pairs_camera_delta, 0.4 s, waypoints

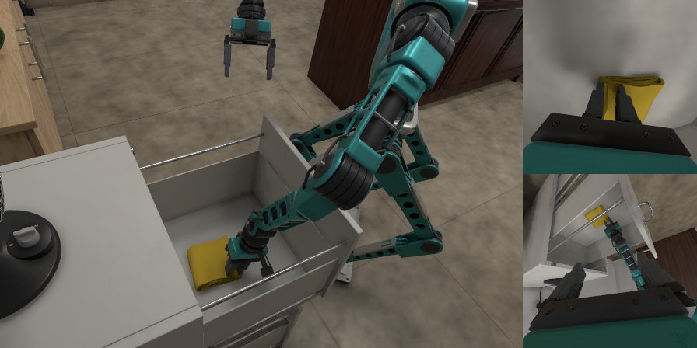R -32 -251 914, -6 99 11, 99 4 11, 94. L -74 261 1013, -37 68 64, -88 -3 -48, 23. Camera 1326, 11 -66 -74

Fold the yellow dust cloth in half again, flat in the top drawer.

R: position x=+0 y=+0 z=+0 | L: position x=+2 y=+2 z=+2 rotation rx=+0.0 ry=+0.8 rz=-0.2 grip=-5
